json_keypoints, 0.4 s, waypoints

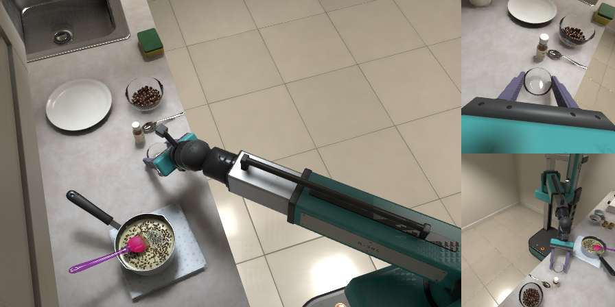R 665 540 26, 59 31 -75, 45 -89 -1, 70. Camera -50 545 1167, 49 -15 -86, -31 -95 -1
{"arm": {"points": [594.4, 503.8, 115.9, 645.2, 580.7, 26.8, 685.8, 500.1, 26.0]}}

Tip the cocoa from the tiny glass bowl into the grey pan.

{"arm": {"points": [594.5, 504.4, 114.2, 636.8, 597.5, 24.7, 694.1, 483.5, 24.1]}}
